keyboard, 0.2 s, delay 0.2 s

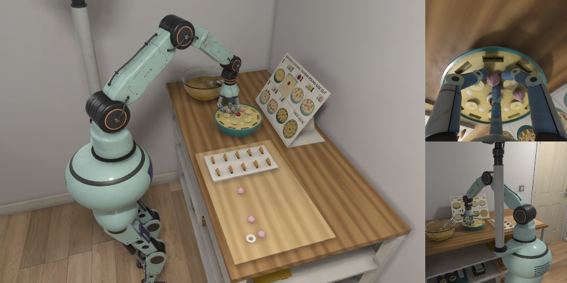R 79 860 1303, 0 100 1, 94 -1 34, 30, tips 0 -24 147, 17 10 145, -21 13 146. Base. Camera 921, 0 63 77, 100 0 0

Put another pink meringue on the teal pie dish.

> r6 z4 index 1 0 1
